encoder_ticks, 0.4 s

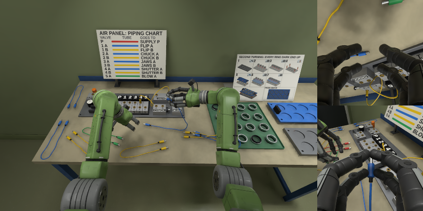R joints 8 19 25 72 96 -103 62, 666 -58 230, 40 85 -36, 91 -42 0, 0, tips 19 -6 146, 18 7 146, -18 13 147, -18 -10 148. L joints 0 -7 68 51 51 -115 -84, 600 142 107, 30 -21 -93, 57 82 0, 26, tips 18 21 147, 18 -21 147, -18 -21 147, -18 21 147. Torso joints 771. Base. Head 0 46. Camera 115 0 739, 70 0 -72, 0 -100 0
2144,2266,2331,2863,3138,880,2751,0,19,-6,146,18,7,146,-18,13,147,-18,-10,148,2046,1972,2817,2633,2625,736,1097,26,18,21,147,18,-21,147,-18,-21,147,-18,21,147,771,0,0,2048,2048,2568

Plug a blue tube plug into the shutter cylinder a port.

2126,2222,2303,2866,2994,956,2710,0,19,-4,145,18,3,144,-18,6,145,-18,-3,145,2046,1973,2816,2632,2624,736,1097,26,18,21,147,18,-21,146,-18,-21,147,-18,21,147,771,0,0,2048,2048,2568
